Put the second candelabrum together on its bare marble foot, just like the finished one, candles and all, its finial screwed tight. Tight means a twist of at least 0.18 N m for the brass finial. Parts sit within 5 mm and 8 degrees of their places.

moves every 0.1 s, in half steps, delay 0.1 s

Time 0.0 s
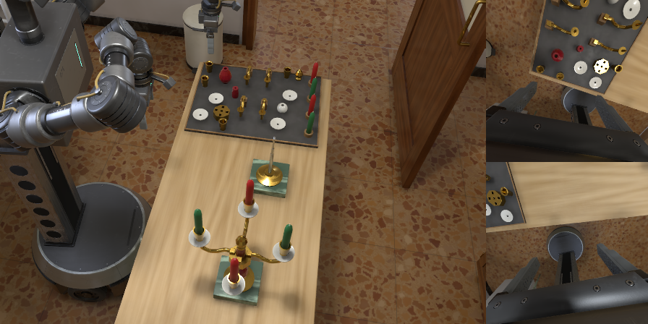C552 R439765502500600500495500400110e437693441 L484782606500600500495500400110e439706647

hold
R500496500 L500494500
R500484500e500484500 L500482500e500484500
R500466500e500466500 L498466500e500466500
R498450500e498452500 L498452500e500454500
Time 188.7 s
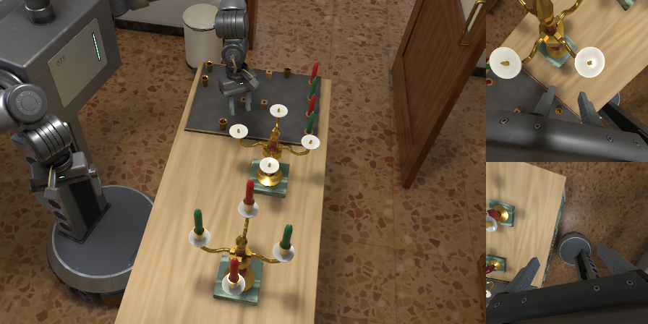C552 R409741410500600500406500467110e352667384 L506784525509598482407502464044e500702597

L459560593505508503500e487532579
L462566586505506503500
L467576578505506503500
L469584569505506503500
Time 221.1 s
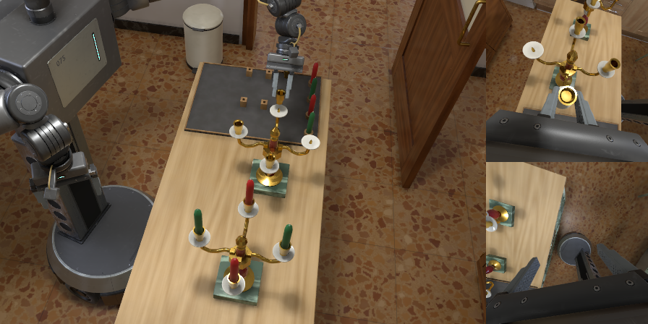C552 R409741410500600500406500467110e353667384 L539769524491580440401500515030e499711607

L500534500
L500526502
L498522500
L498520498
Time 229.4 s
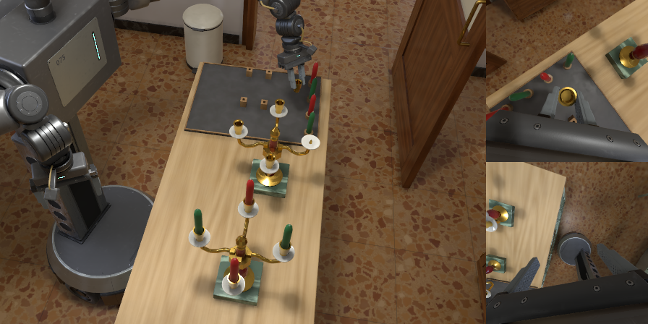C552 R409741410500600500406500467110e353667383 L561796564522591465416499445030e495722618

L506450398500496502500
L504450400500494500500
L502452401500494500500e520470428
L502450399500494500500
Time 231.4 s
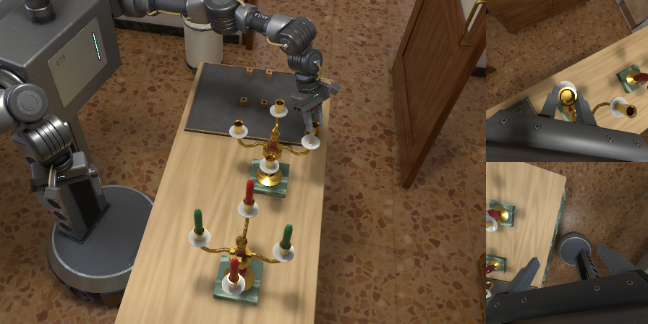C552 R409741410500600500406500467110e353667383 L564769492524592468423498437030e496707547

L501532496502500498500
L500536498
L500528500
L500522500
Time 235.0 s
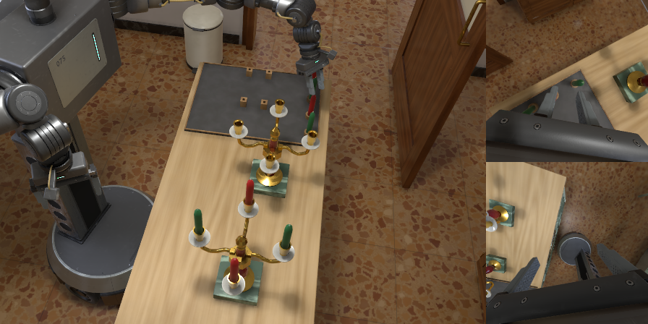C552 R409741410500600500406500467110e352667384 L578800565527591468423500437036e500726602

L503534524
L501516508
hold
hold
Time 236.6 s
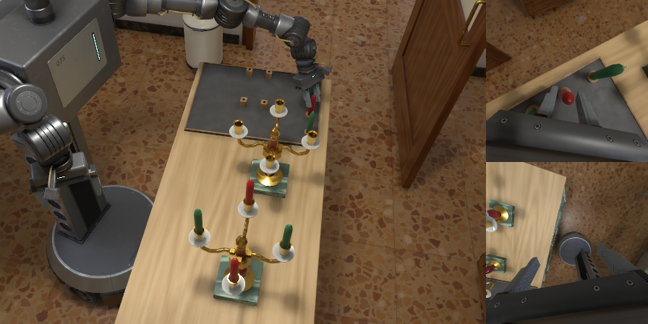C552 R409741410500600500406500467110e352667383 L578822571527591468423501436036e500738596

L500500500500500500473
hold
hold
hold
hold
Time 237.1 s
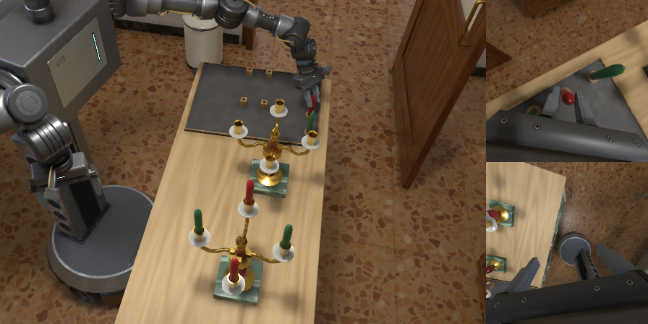C552 R409741410500600500406500467110e352667383 L578822570527591468423501436020e500738595

hold
L498492500
L498478500
L498466500
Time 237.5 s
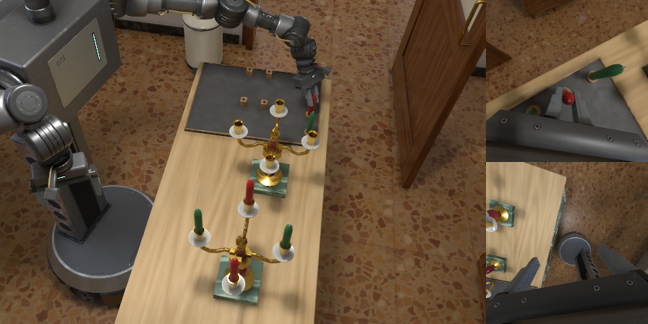C552 R409741410500600500406500467110e352667383 L578821570527591468423501436019e500738596

L498460500
L497454494
L494450489
L494458487
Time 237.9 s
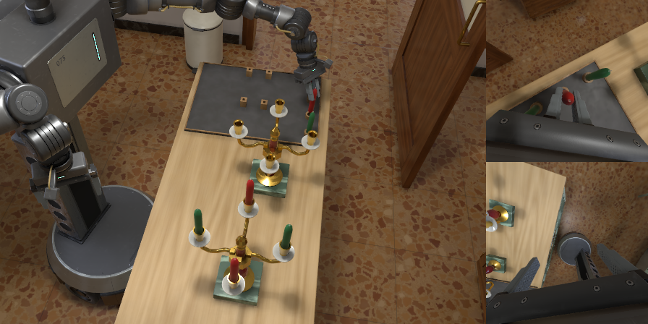C552 R409741410500600500406500467110e353667383 L578812569527591468423501436019e500732602

L495478493
hold
hold
L502500500
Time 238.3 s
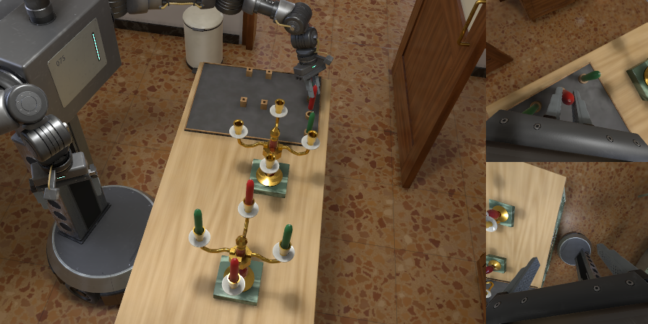C552 R409741410500600500406500467110e353667383 L577809569527591468423501436019e499730603

hold
hold
L492472483
L483444464
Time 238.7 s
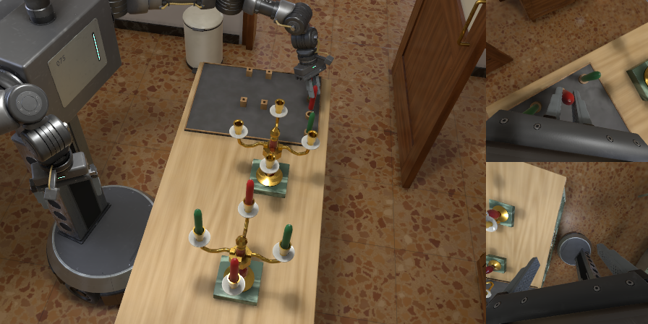C552 R409741410500600500406500467110e353667383 L577809568527591468423500436019e500730603

L472426443
L464424432502500500500
L461426423e500458500
L460428417
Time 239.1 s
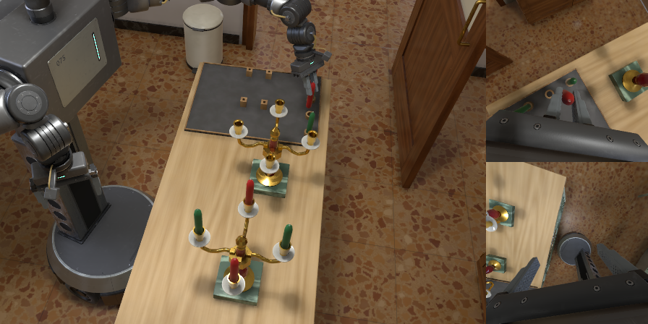C552 R409741410500600500406500467110e353667384 L571794557528591469423502436019e499724607

L461432411
L463434408502500502500
L461434409
L459436409
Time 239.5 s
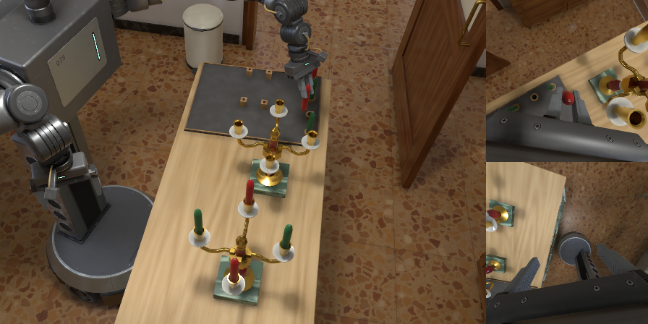C552 R409741410500600500406500467110e353667383 L563779536528591470423502436019e501715600

L454440406502502500500e506462445
L454444406e503446437
L456444405502500500500e498430430
L458444405e493430426
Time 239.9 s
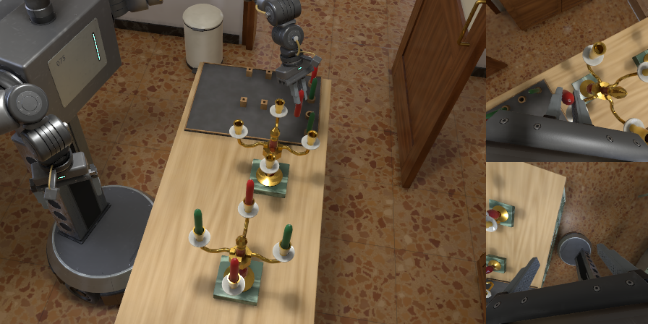C552 R409741410500600500406500467110e353667384 L555768520528591470423503437019e501708591

L458446405502500500500e489436421
L458448407e484442419
L456448407e480444416
L454450408502500500500e476452417
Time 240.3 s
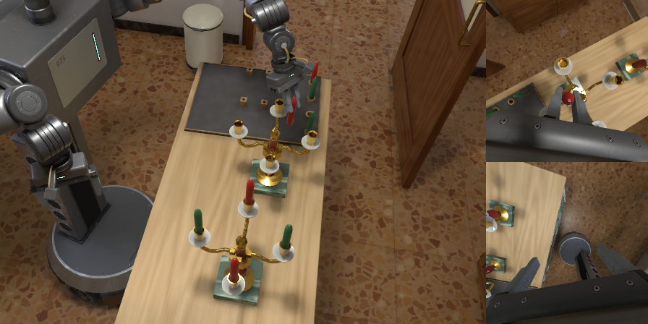C552 R409741410500600500406500467110e353667384 L545756498528592472423504437019e498692572

L454456404e469452410
L456460401e464458404
L456466403
L458474407
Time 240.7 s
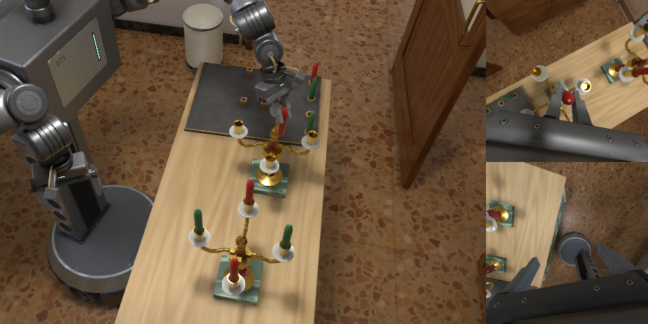C552 R409741410500600500406500467110e353667383 L537749481528592473423504436019e493685557

L467492428
L477508451
L491512477500500500500
L497504492
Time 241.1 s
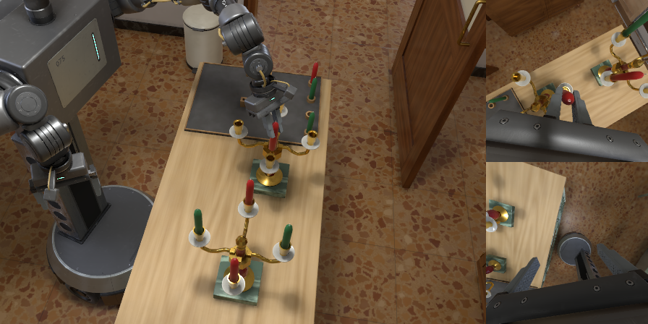C552 R409741409500600500406500467110e353667383 L531748467528592473423505436019e487685542

hold
hold
hold
hold
L500518502502500500507
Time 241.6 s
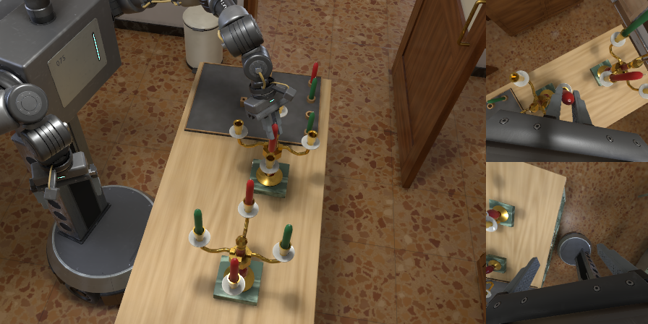C552 R409741410500600500406500467110e353667383 L531748467528592473423505437019e487685542

L501536504
L500542502500500498500
L500534502
L500524500
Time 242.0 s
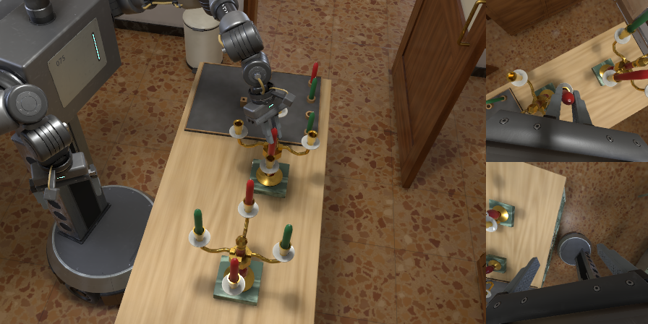C552 R409741410500600500406500467110e352667383 L531754467529592473423506437019e489689543

L498520502
L498520502
L501520504
L501522504
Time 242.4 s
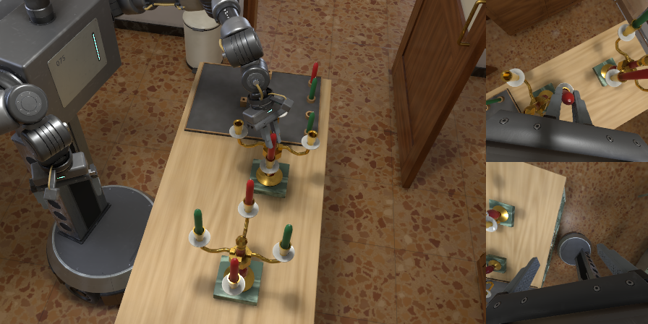C552 R409741410500600500406500467110e353667383 L531758467529592473423506437019e490691543

L501522504
L498516502
L500506502500500500517
hold
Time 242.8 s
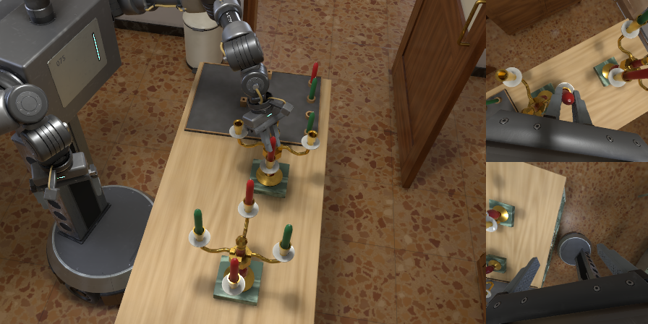C552 R409741410500600500406500467110e352667383 L531762468529592472423505437019e491693544

hold
hold
hold
hold
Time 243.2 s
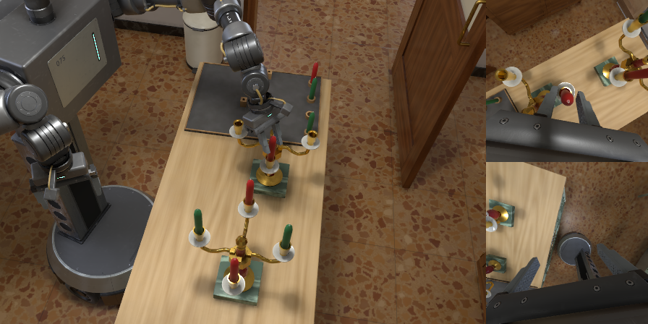C552 R409741410500600500406500467110e353667383 L531763468529592473423505437036e492693544

hold
hold
hold
hold
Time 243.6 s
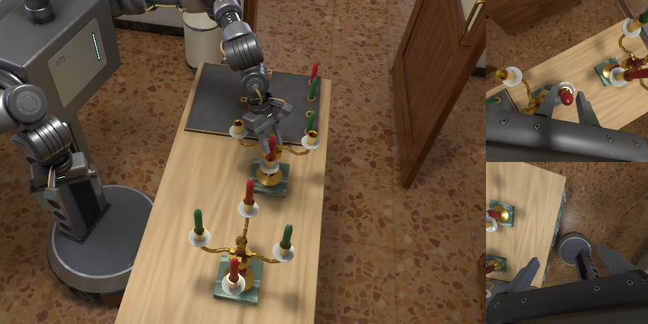C552 R409741410500600500406500467110e353667383 L531762468529592473423505437036e492693544

L500476500e491478495
L500450498
L498426500
L503424508
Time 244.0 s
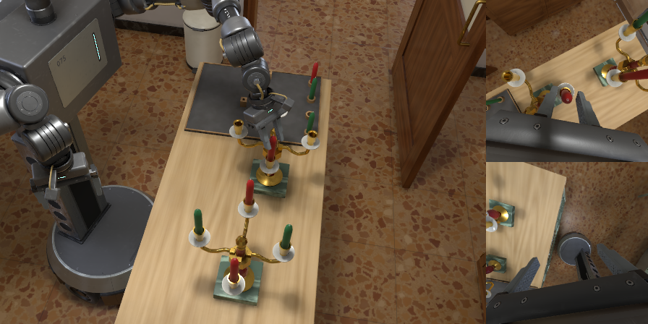C552 R409741410500600500406500467110e353667384 L531756468529592473423505437036e490690544

L531446534500496500500
L559482560498492498500
L574522578497488496500
L571548585495486497500
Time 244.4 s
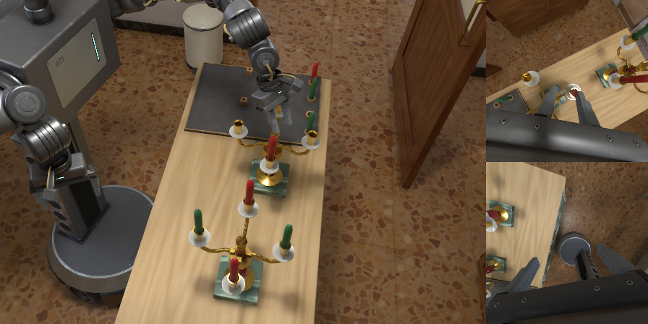C552 R409741409500600500406500467110e352667384 L540749478531591473426506433036e491686551

L567560583495486497500e533534578
L562560582495486495500
L558560581495486495500
L554562581495486495500
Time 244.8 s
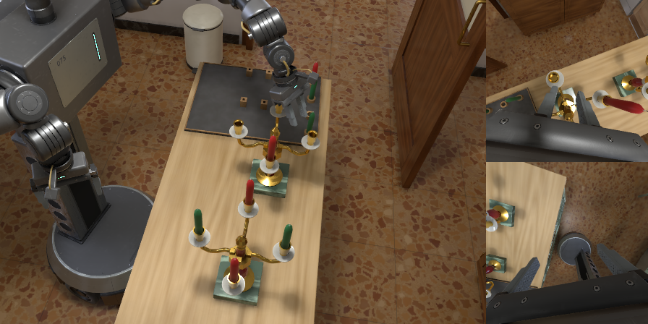C552 R409741410500600500406500467110e352667384 L553761494536589474433505426036e498693565

L555568585495486495500
L553570589493486495500
L547570590493486495500e511544577
L543566591493486495500e507540574
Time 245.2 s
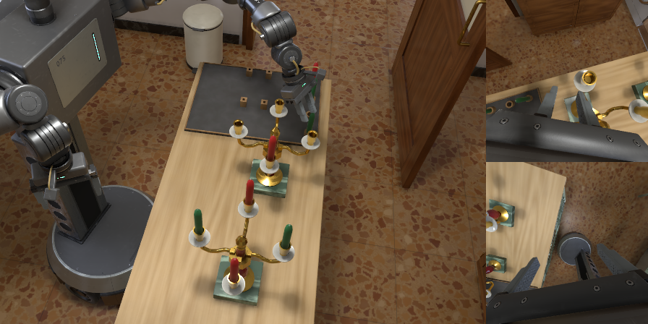C552 R409741410500600500406500467110e352667384 L564775512542587474441504419036e501703580

L537564590493486495500
L533566592493486495500
L529566591493488495500
L527566591493488495500
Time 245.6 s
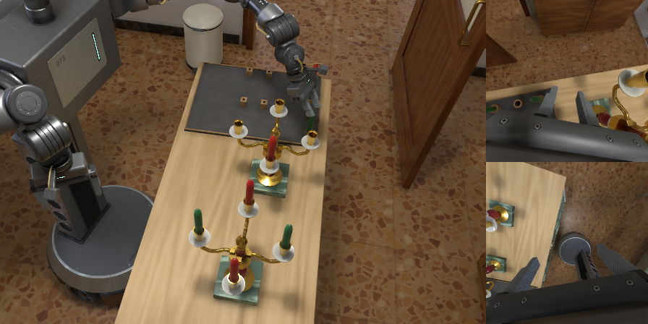C552 R409741410500600500406500467110e352667383 L570787528547585474448503415036e502710591

L523568590493488495500e491540562
L520568582495490497500
L512558559497494496500
L507546535498498498500
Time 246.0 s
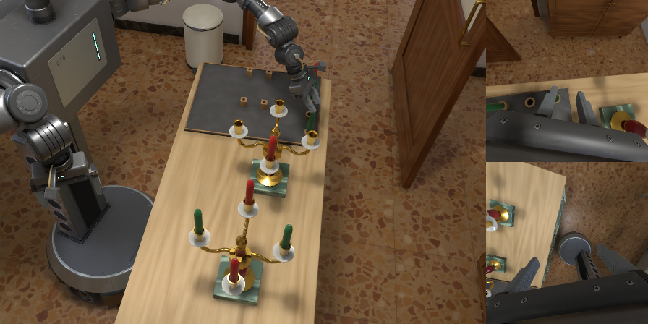C552 R409741410500600500406500467110e352667383 L575802546551582475455501411036e499721605

L502526514
hold
hold
L500498500
hold
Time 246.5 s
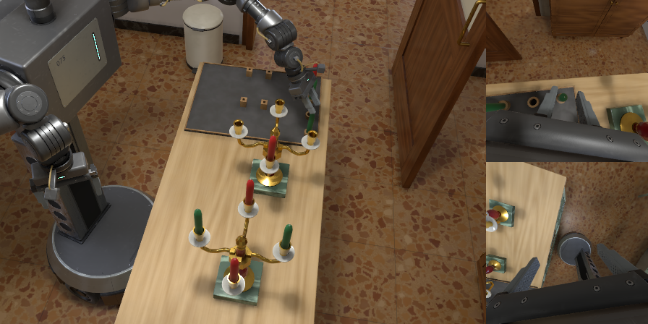C552 R409741410500600500406500467110e353667383 L575805548551582474455500411036e499723606

L500514500
L502538500
L502558500
L500564500
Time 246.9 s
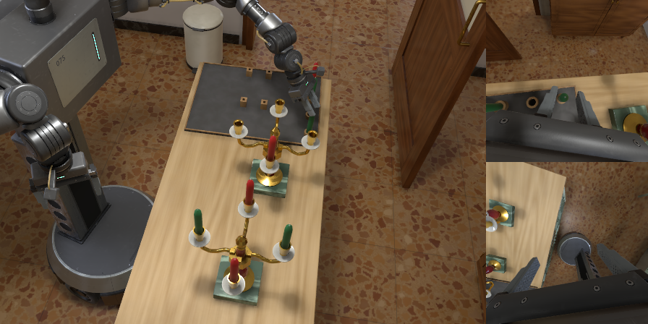C552 R409741410500600500406500467110e353667383 L576811548551582474455500411036e499727605

L498558502
L498542502
L498526500
L500514500e501506494
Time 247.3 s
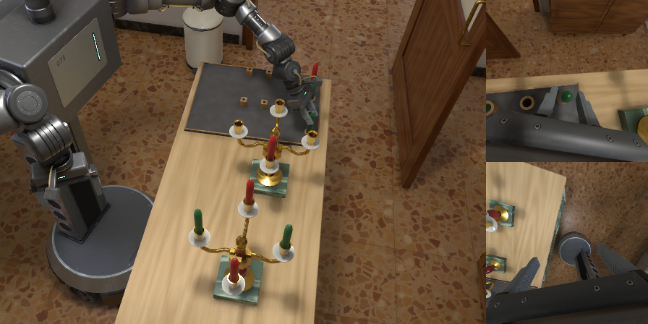C552 R409741410500600500406500467110e353667383 L576821548551582474455500411036e499733603

L500508498e503498492
Le501498496
L500500500
hold
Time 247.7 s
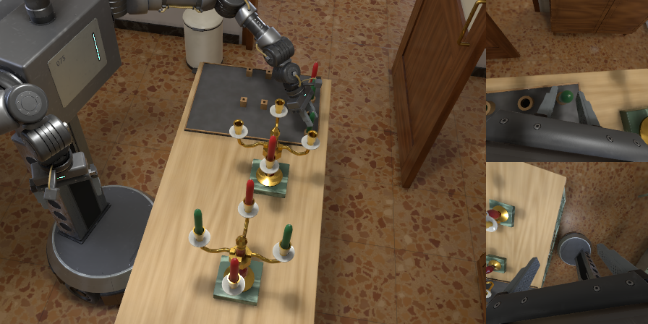C552 R409741410500600500406500467110e353667384 L576822548551582474455500411036e499733602

L500500502500500500472
hold
hold
hold
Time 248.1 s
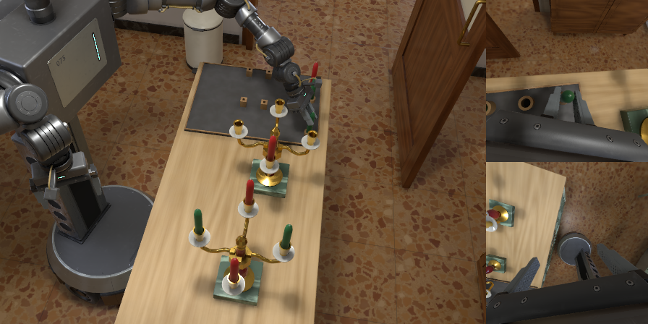C552 R409741410500600500406500467110e353667383 L576822548551582474455500411019e499733602

hold
hold
L500492500
L500478498
L500466498
